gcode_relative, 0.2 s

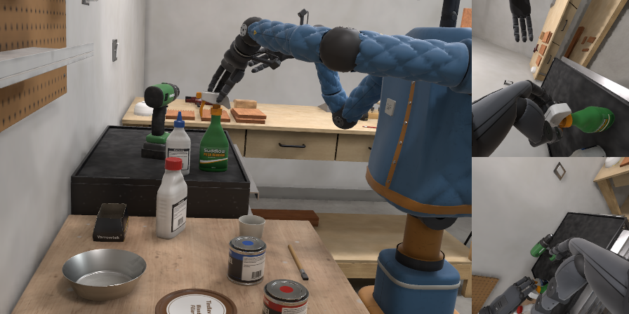R 420 -367 410, 56 81 -18, 70 -58 -43, 96, tips 17 -13 122, 29 106 124, 6 107 125, -18 107 121. L 569 -170 296, 45 -3 -89, 6 100 0, 42, tips 17 -17 124, 26 -76 125, 6 -75 125, -15 -72 121. Camera 688 1230 479, -12 -96 -25, -99 11 7

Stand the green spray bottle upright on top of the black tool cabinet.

T2 G91 G1 X-14.4 Y1.5 Z26.8 A0.0 B0.0 C0.0 S62.4
T2 M100 (thumb) 0.0 3.0 0.0
T2 M100 (index) -0.1 -2.7 0.0
T2 M100 (middle) 0.0 -4.8 0.0
T2 M100 (ring) -0.7 -7.5 0.0
